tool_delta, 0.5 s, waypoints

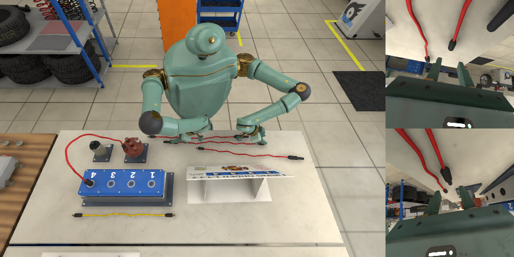R -103 895 505, -71 71 2, -3 0 -100, 44. L 407 894 498, 71 71 -1, 1 0 100, 38. Base. Camera 957, 0 84 54, 100 -1 0

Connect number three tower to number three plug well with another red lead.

R512500512500500500489 L512499511 B500500500
